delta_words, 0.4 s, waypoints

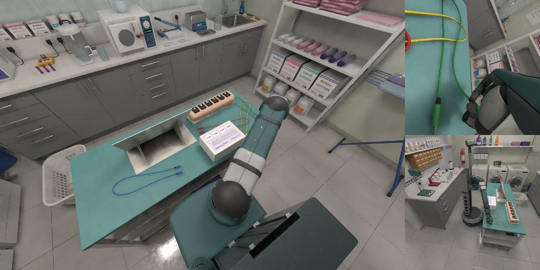R 486 783 744, 34 94 -4, 13 0 99, 0, tips 18 35 106, 19 56 108, 6 45 63. Base. Head -31 53. Camera 812, 0 80 60, 100 0 0

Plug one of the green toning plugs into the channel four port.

R left 28 up 40 away 7 tipnear 2 cw 2 tipleft 5 close 1t501505498i501496498m500500500 B500500500
